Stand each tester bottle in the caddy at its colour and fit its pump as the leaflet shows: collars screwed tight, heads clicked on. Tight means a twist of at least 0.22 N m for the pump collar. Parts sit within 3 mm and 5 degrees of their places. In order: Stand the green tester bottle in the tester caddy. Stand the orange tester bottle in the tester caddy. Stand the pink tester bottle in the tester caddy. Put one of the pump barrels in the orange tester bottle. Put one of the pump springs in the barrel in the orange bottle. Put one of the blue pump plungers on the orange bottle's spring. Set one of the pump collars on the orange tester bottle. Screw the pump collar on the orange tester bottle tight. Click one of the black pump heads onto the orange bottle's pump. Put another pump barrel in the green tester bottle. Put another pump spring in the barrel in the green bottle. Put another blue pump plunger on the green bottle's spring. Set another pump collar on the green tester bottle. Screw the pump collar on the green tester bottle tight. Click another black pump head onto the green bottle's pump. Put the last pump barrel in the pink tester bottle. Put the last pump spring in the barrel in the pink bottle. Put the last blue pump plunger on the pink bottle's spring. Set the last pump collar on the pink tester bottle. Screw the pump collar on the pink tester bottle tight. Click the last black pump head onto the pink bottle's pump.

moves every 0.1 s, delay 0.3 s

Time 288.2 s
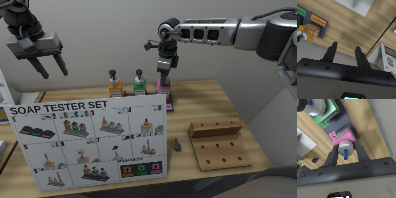C548 R516601365500600499530501595046e571532321 L420573340500600500404500472050e397521272 E483549

R500500500500461500500
R500500500500453500500
R500500500500450500500
R500500500500449500500
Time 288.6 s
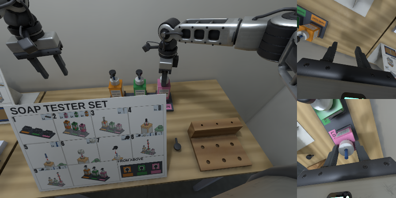C548 R516600365500600500501500600046e572532321 L420573340500600500404500472050e397521272 E483549

R500500500500448500500
R500500500500448500500
R500500500500449500500
R500500500500449500500e500497500
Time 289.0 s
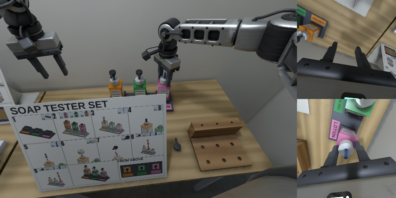C548 R516600365500600500439500579046e572532321 L420573340500600500404500472050e397521272 E483549

R500500500500448500500
R500500500500448500500
R500500500500449501500
R500500500500449501500
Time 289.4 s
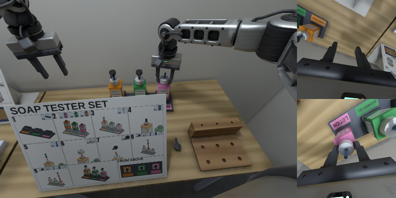C548 R516600365500600500400500503046e572531321 L420573340500600500404500471050e397521272 E483549

R500500500500448500500
R500500500500448500500
R500500500501449500500
R500500500501449500500e500497500
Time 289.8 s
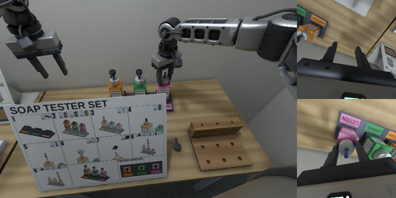C548 R516600365500600500427499431046e572532321 L420572340500600500404500471050e397521272 E483549

R500500500500448500500
R500500500500448500500
R500501500500449500500
R500500500500449500500
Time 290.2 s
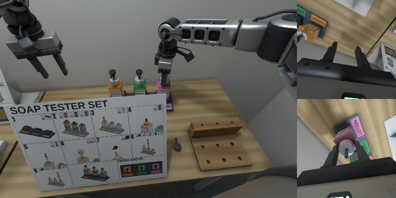C548 R516601365500600500498500400046e572533321 L420573340500600500404500472050e397522272 E483549

R500500500500449500500
R500500500500450500500
R500500500500459500500
R500500500500471500500
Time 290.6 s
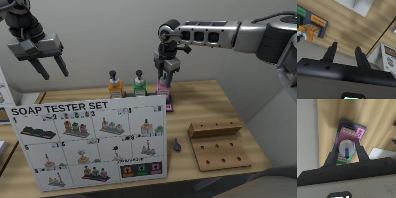C548 R516601365500600500569500428046e572533320 L420574340500600500404500472050e397522272 E483549

R500500500500485500500
hold
hold
R500500500500500500486
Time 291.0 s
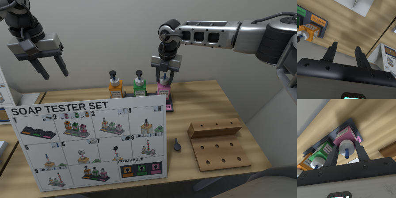C548 R516601365500600500597500474046e572534320 L420574340500600500404500471050e397522272 E483549

hold
hold
hold
R500500500500502500500
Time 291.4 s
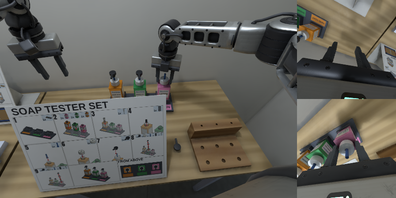C548 R516601365500600500597500476037e572534320 L420574340500600500404500471050e397522272 E483549

R500500500500513500493
R500500501500526500504
R500500501500538500500
R500500500500547500500e499497501
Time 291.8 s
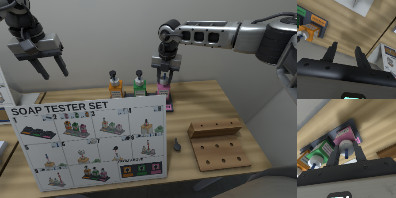C548 R516601365500600500596500472037e572534320 L420574340500600500404500471050e397522272 E483549

R500500500500550500500
R500500500500551500500
R500500500500551500500
R500500500500551500500
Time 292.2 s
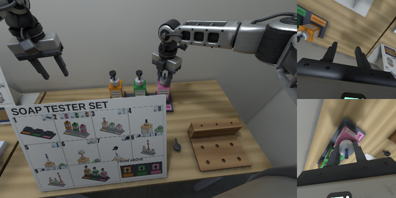C548 R516601365500600500562500422037e572533321 L420573340500600500404500471050e397522272 E483549

R499500500500551500500
R499500500500551500500
R500500500500551500500
R500500500500551501500e501497500
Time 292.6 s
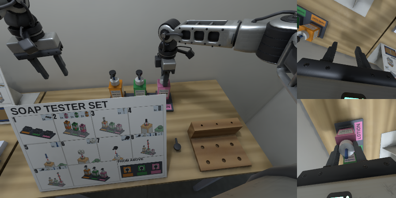C548 R516601365500600500490500401037e572533321 L420573340500600500404500471050e397522272 E483549

R500500500500551501500
R500500500500551500500
R499500500500551500500
R499500500500551500500
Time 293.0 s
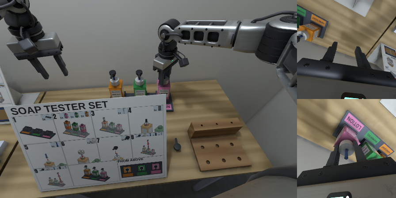C548 R516601365500600500423500437037e572532321 L420573340500600500404500472050e397522272 E483549

R500500500500551500500
R500500500500550501500
R500500501500544501500
R499500501500537500500
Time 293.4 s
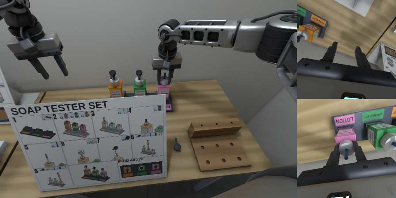C548 R516601365500600500400500509037e571533321 L420573340500600500404500472050e397522272 E483549

R499500500501529500500
R500500500501522500500e501495500
R500500500500519501500
R500500500500519500500
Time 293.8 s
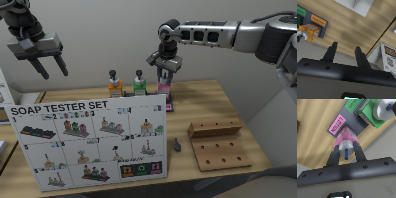C548 R516601365500600499425501566037e572533321 L420573340500600500404500472050e397522272 E483549

R500500500500519500500
R500500501500518500500
R500500501500518500500
R500500500501519500500
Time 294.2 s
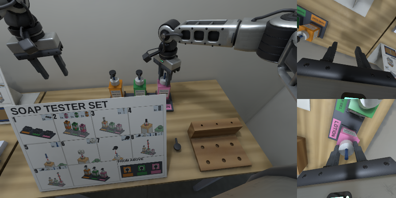C548 R516601365500600500445500583037e572532321 L420573340500600500404500471050e397522272 E483549

R500500500501519500500
R500500501500519500500
R500500501500519500500
R500500500500499500500
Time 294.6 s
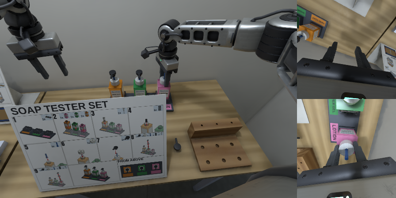C548 R516601364500600500474500597037e572532321 L420573340500600500404500471050e397522272 E483549

hold
hold
hold
hold
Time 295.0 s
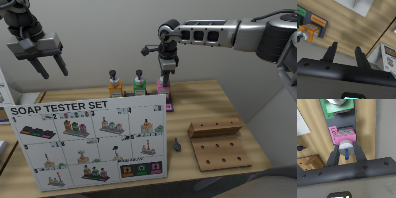C548 R516601365500600500484500599038e571532321 L420573340500600500404500472050e397522272 E483549

R500500500500500500523
hold
hold
hold
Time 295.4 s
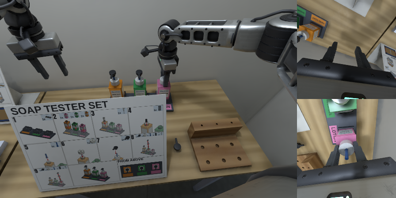C548 R516601365500600500484500599037e571532321 L420573340500600500404500472050e397522272 E483549

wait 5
R500499500
hold
hold
hold
R500489500
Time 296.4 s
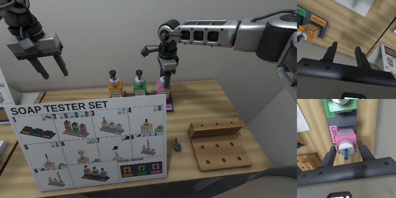C548 R516601365500600500484500599060e571532321 L420573340500600500404500472050e397522272 E483549

R500476500500499500500
R500465499500498500500
R500460497500495500500
R501466493500481499500
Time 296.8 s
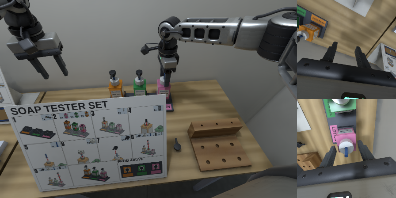C548 R516596365500600500483500599060e572530321 L420573340500600500404500471050e397522272 E483549

R503477487500467498500
R504486482500460498500
R505490479500458499500
R505495477500458499500
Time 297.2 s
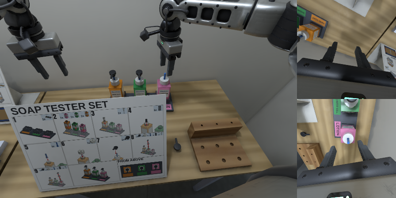C548 R517582361501600500456500590060e575524320 L420573340500600500404500471050e397522272 E483549

R505498476500458499488
R504500475501459499500e515497493
R504502476501459499500e514497493
R504503476501458499500
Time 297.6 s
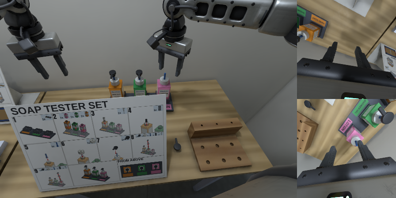C548 R519579351502600502411501545050e582523317 L420573340500600500404500472050e397522272 E483549

R504505476501458500500
R504506476501458500500
R503506476501458500500
R503506476501459500500
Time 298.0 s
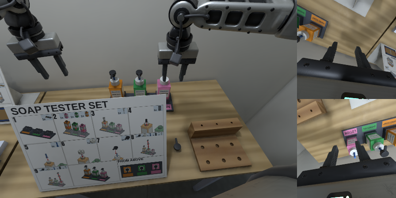C548 R521580341501600506401502483048e589523313 L420573340500600500404500472050e397522272 E483549

R504507476501459501500e515503490
R504508476501458501500e514502490
R504508477501458501500e513502490
R503508477501458501500
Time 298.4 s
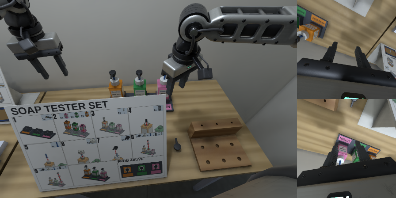C548 R522583330496600507431502428048e595525310 L420573340500600500404500472050e397522272 E483549

R503508476500458501500
R503509476500458502500
R504510476500458502500
R504511476500458501500
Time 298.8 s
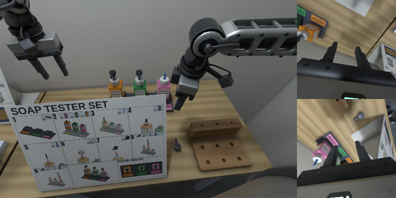C548 R524587319491599504489503401048e600527305 L420573340500600500404500472050e397522272 E483549

R504511476499459501500
R504512478499459502500e504502496
R504514479499461501500e503502498
R503513484499466501500e499502501
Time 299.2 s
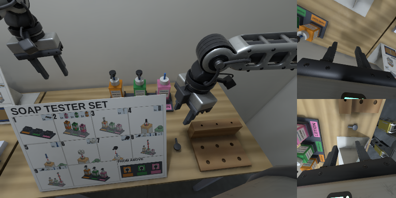C548 R526591309488599497550504414048e604529302 L420573340500600500404500471050e397522272 E483549

R501513489499473501500e498505502
R501513495500485500500e499505502
R501512498500495500500
R500507499
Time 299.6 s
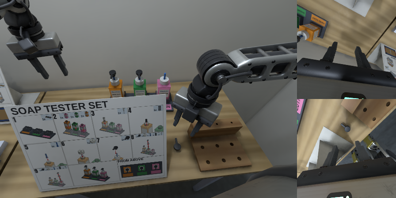C548 R527597301489599490586504450048e604531302 L420573340500600500404500471050e397522272 E483549

hold
hold
R500504501
R500509501
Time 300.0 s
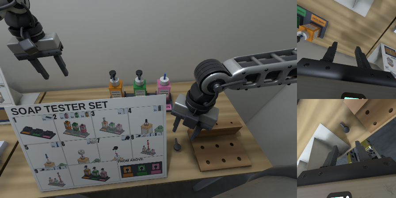C548 R527601301490599489589504454048e603532302 L420573340500600500404500472050e397522272 E483549

R500513501
R500516501
R500517500
R499518500
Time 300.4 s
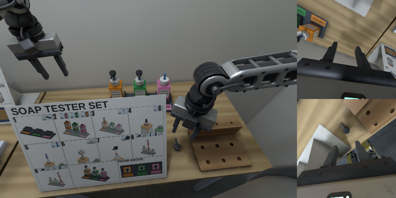C548 R527604301490599489588504454048e603534303 L420573340500600500404500472050e397522272 E483549

R499518500
R500518500
R500518500
R500519500
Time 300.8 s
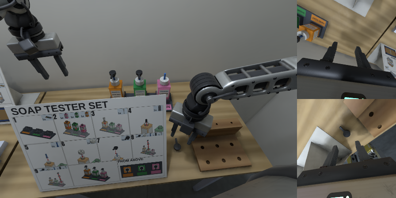C548 R527612301490599489589504454048e601537304 L420573340500600500404500471050e397522272 E483549

R500519500
R500518500
R500515499
R501511499
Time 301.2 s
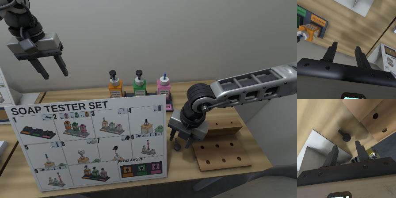C548 R527621301490599489588504454048e600541304 L420573340500600500404500471050e397522272 E483549

R500506500
hold
hold
hold
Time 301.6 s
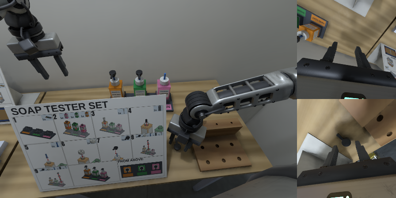C548 R527626301490599489588504454048e599543305 L420573340500600500404500471050e397522272 E483549

R501501500500499500500
R501503500
R500504500500499500500e499499502
R499505500e498499503
R499504500500499501500
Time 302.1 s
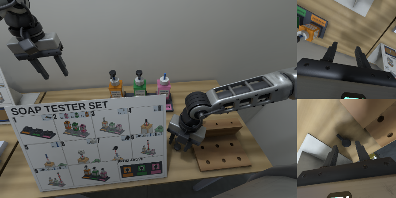C548 R527626301490599489589504454048e599543305 L420573340500600500404500472050e397522272 E483549

R500504500
R501505500500499500500
R500506500
R499506501
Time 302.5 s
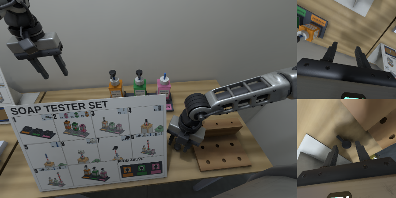C548 R527628301489599489589505455048e598543305 L420573340500600500404500471050e397521272 E483549

R499505500
R500504500
hold
R500501500
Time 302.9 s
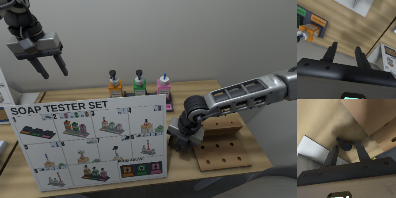C548 R527631301489599489590505456048e597544306 L420573340500600500404500472050e397521272 E483549

R500501500500500500460
R500500500500500500460
R500500500500500500460
R500500500500500500490
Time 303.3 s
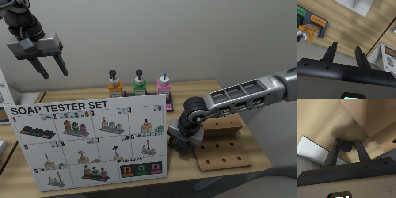C548 R527631301489599489590505456044e597544306 L420573340500600500404500472050e397521272 E483549

R500500501500500500490
R500500500500500500490
hold
R500500500
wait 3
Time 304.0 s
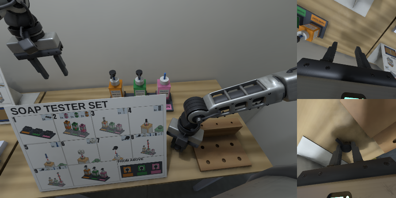C548 R527631301489599489590505456026e597544306 L420573340500600500404500472050e397521272 E483549

R500488500
R500475500
R499463500
R499455500
R500451500
R501452500500501500500e507479495
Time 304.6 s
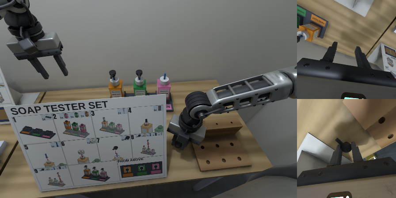C548 R527624301489599489590505456026e599542305 L420573340500600500404500472050e397521272 E483549

R500460503500506500500
R498469508499513500500
R496477516499525499500
R495482524500536499500
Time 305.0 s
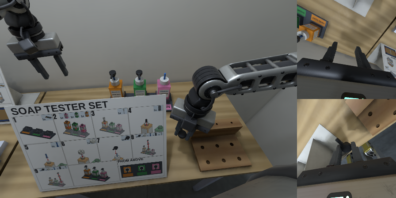C548 R527601302489599490588505453026e603532302 L420573340500600500404500472050e397522272 E483549

R495486527500540500500
R495488528500542500500
R494489529501542500500e494493505 Le500501500
R494490530501542500500e493491507
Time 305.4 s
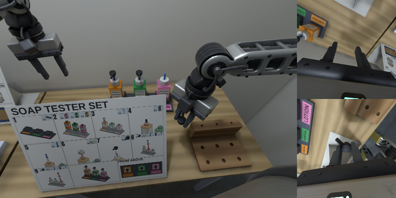C548 R525593311486599495556504417026e603530302 L420574340500600500404500472050e397522272 E483549

R495490530500542500500
R495491530500542500500
R495492530501542500500
R495492530501542500500
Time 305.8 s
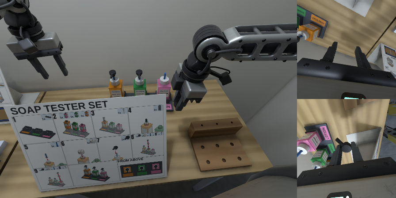C548 R522587324486599505494504400026e600527305 L420573340500600500404500471050e397521272 E483549

R496492530500542500500
R496492530500542500500
R496493529501542500500e480492512
R496493529501542500500
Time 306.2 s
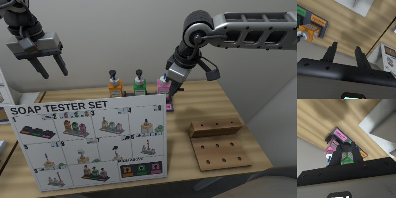C548 R520584338492599512435504424026e594526310 L420573340500600500404500471050e397521272 E483549

R496494529500542500500
R496495529500542500500
R496497528501541500500
R496498526501539500500
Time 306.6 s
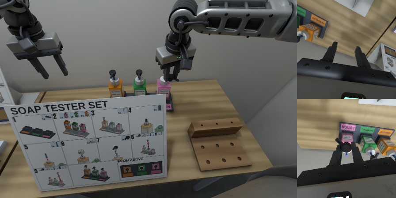C548 R518581351501599514402505478026e584523316 L420573340500600500404500472050e397521272 E483549

R497502522500534500500
R498507517500527500500
R499511509501515500500
R500511503501505500500
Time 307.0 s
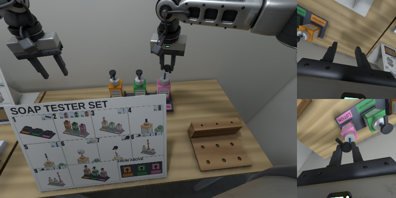C548 R517580362509599511407505536026e574523320 L420573340500600500404500472050e397521272 E483549

R500507501
hold
R500500500
hold
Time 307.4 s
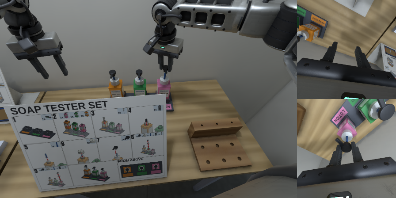C548 R516584364511599510413505549026e571525321 L420573340500600500404500472050e397521272 E483549

hold
R500502500500498500500
R500503500499497500500
R500504500499497500500
R500504500
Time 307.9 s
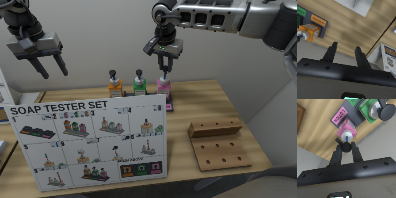C548 R516584364511599511413504548026e572525321 L420573340500600500404500471050e397521272 E483549

R500503500500499500500
R500503500
R500503501
R500503501
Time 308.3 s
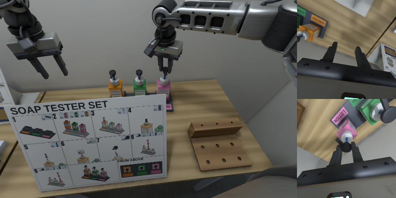C548 R516586364510599510411505545026e572526321 L420573340500600500404500472050e397521272 E483549

R500504500
R500505499
R500505499
R501507499
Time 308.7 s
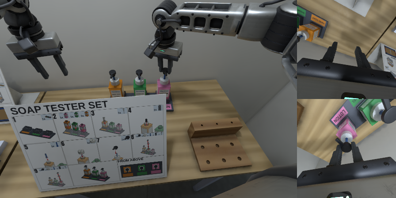C548 R516587365510599510411505545026e571527321 L420573340500600500404500472050e397521272 E483549

R501508500
R501509500
R501510499
R501511499
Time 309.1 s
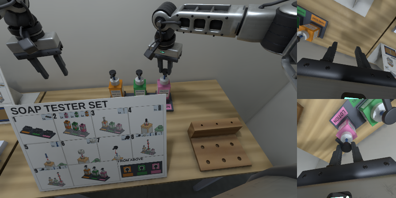C548 R516588365510599511411504545026e572527321 L420573340500600500404500472050e397521272 E483549

R501510499
R501511499
R501501501
hold
